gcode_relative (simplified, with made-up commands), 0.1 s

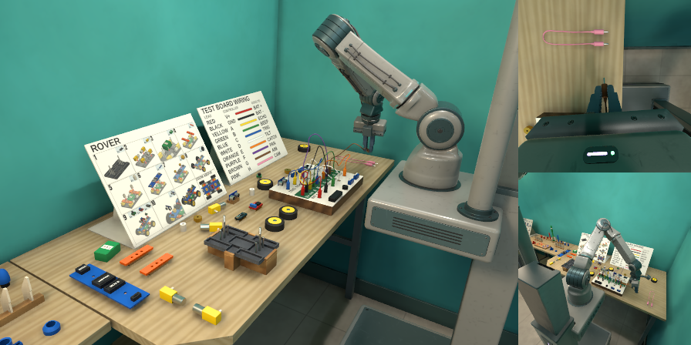R 331 -322 114, 2 -26 -97, -100 -7 0, 10. Base. Camera -73 1168 609, 47 -80 -38, -85 -52 2

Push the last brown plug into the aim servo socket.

G91 G1 X-3.2 Y5.4 Z8.3 A4.1 B0.2 C-0.4 S0.4
